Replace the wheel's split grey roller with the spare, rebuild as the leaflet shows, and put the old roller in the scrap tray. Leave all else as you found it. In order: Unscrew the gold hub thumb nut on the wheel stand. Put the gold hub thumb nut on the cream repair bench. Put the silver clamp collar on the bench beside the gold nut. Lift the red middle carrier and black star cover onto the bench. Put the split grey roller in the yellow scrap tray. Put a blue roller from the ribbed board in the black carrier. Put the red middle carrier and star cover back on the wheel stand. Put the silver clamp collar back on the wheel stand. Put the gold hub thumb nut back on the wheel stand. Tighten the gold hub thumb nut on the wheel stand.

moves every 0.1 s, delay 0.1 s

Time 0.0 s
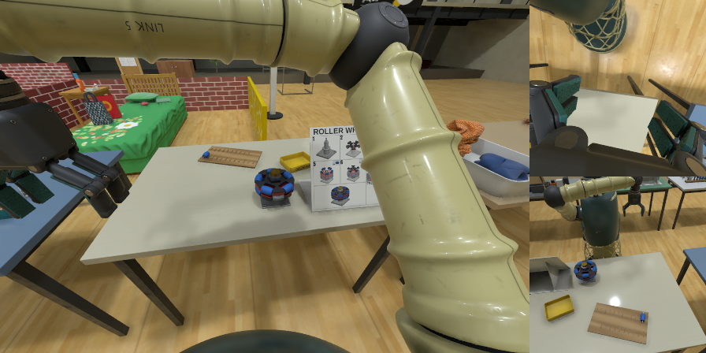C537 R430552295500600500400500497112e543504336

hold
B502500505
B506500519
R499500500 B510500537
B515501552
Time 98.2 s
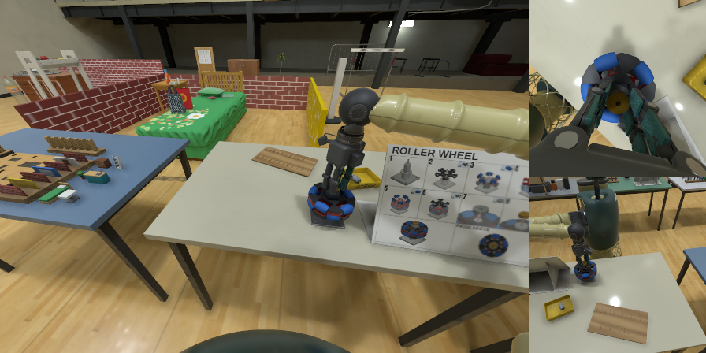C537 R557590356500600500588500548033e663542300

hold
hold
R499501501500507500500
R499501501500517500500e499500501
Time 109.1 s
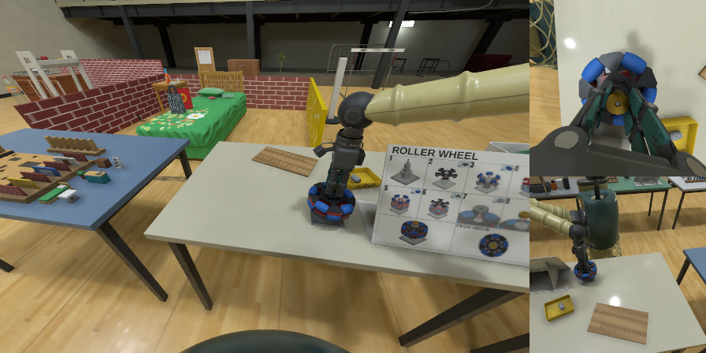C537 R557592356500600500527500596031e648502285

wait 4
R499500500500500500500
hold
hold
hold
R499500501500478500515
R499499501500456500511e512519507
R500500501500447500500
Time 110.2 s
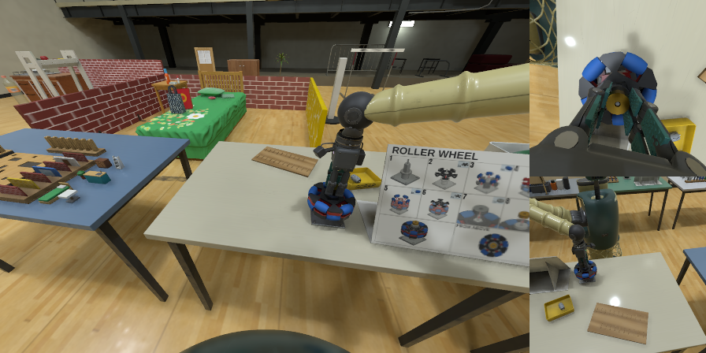C537 R557591356500600500515500599034e649503285

R501501500500445500500e514524508
R499500499500445500500
R499500499500445500500e511521508
R500500500500446500500
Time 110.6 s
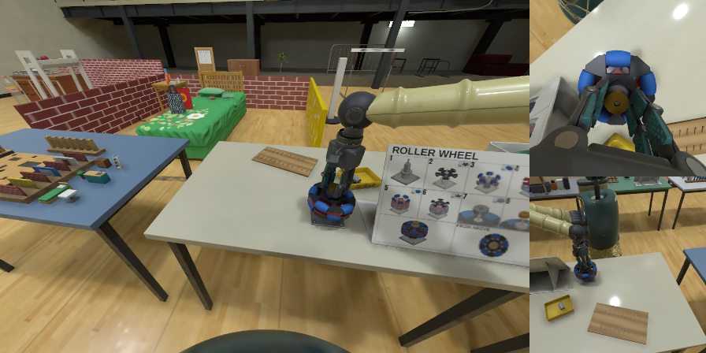C537 R557591356500600500439500579042e654512289

R500500500500448500500e508518507
R499500500500448500500
R499500500500448500500e506516506
R500500500500448500500
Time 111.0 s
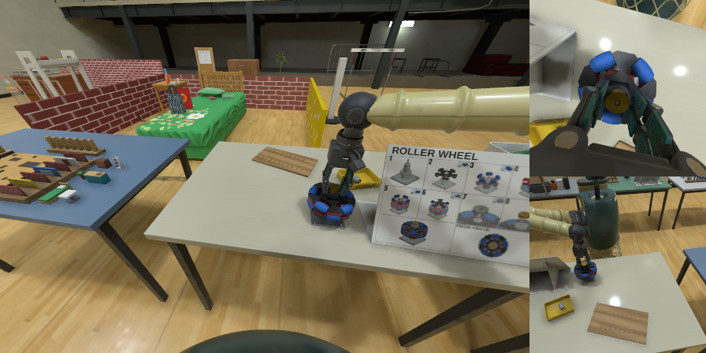C537 R557592356500600500401500511042e658520292

R500500499500448500500e504515506
R499499499500448500500
R499500500500448500500e503513506
R500500501500448500500
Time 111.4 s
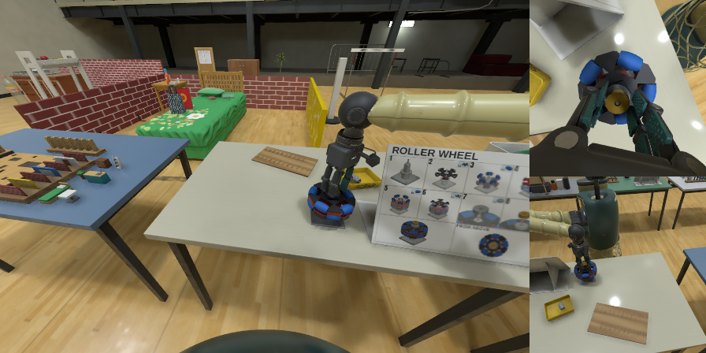C537 R557591356499600500421499438042e660526294

R500500501500447500500e503513506
R499500500500447500500
R499500499500448500500e502511505
R499499500500448500500
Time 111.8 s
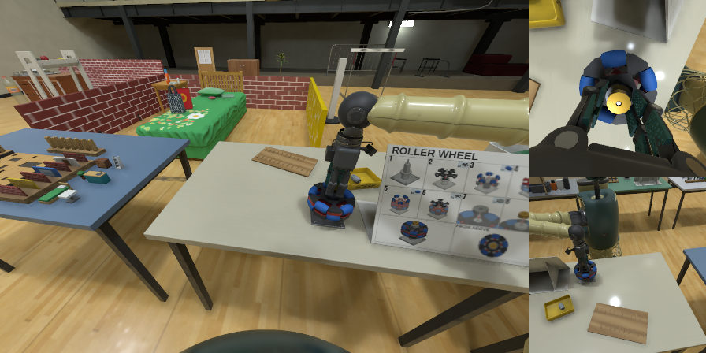C537 R557592356500600499489499401042e661531296

R500500500500448500500e502511504
R500500500500448500500
R500500499500448500500e502511504
R499499500501448500500
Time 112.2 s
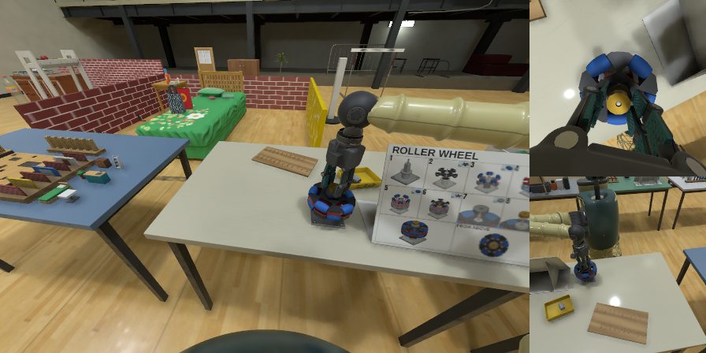C537 R557591356500600499562499421042e662535298

R499501500500448500500e502511505
R499500500500448500500
R499500500500448500500
R500500499500448500500e501510504
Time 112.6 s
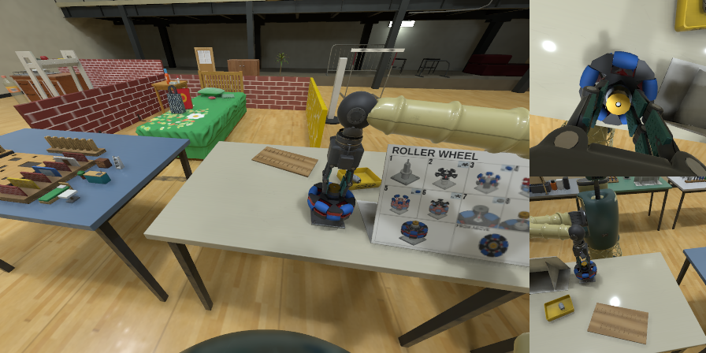C537 R557591356500600500599500488042e663540300

R500500499500448500500
R500501500500449500500
R499500500500465500500e500507503
R499500500500487500482
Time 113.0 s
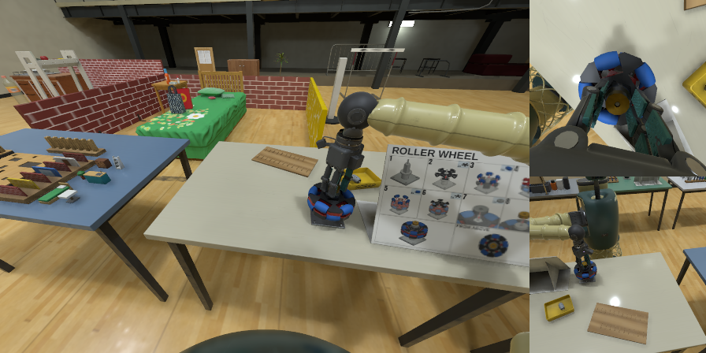C537 R557592356500600500579500561042e663543301

R500500500500515500500
R500499499500539500500
R499499500500550500500e499492497
R499499500500552500500
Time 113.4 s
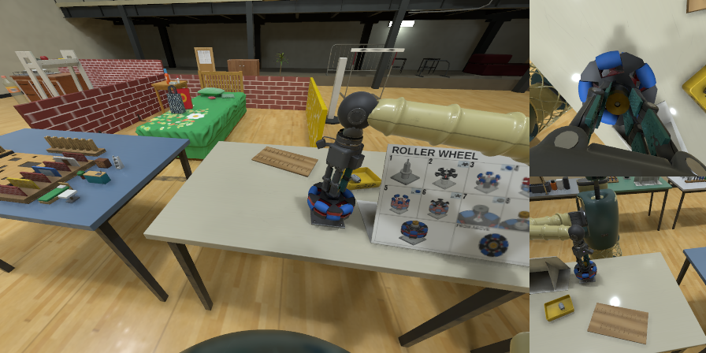C537 R557592356500600500588500548032e663542301

R499499500500553500492e499492497
R499499500500553500500
R499499500500552500500
R499499500500552500500e498491497
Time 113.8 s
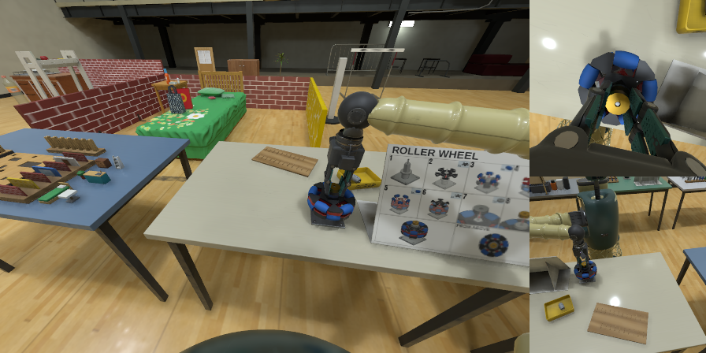C537 R557592356500600500596500472031e663539299

R499499500500552500500
R499499500500553500500e498491497
R499499501500552500500
R499499500500552500500e497489496
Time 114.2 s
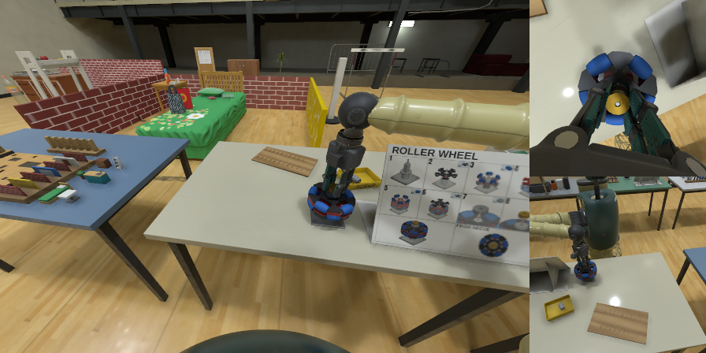C537 R557592356500600500548500413031e662535297

R499499500500552500500
R499499500500553500500e497489496
R499499500500553500500
R499499501500552500500e496489497
